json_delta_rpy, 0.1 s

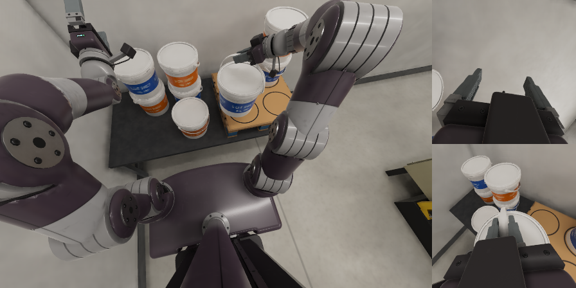R 530 -212 502, 57 59 -57, 72 -69 0, 21. L 528 234 675, 96 10 25, -24 -10 97, 94. Base. Camera 1 -15 897, 39 -8 -92, -19 -98 0

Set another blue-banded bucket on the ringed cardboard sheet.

{"right": {"grip": 0.00}, "base": {"forward": 8.9, "left": -22.0, "turn_left": 0.0}}
